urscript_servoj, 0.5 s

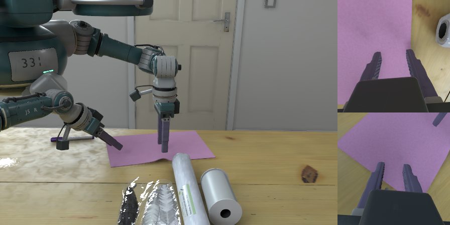R joints 66 13 -94 107 59 -44 8, 240 157 39, 0 71 -71, 100 0 0, 30. L joints 59 52 -59 99 73 -101 98, 343 254 42, -4 2 -100, 84 -54 -5, 41. Torso joints 447. Camera 960 -378 452, -65 69 -33, 72 69 2
servoj([1.1445, 0.2219, -1.6324, 1.8699, 1.0280, -0.7704, 0.1366]) # right
rq_move(158) # right
servoj([1.0377, 0.9037, -1.0277, 1.7241, 1.2782, -1.7676, 1.7144]) # left
rq_move(125) # left
set_torso([0.447])

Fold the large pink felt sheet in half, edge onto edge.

servoj([1.1446, 0.2226, -1.6326, 1.8692, 1.0304, -0.7692, 0.1342]) # right
servoj([1.0914, 0.7848, -1.0483, 1.5842, 1.2427, -1.7917, 1.6895]) # left
rq_move(143) # left
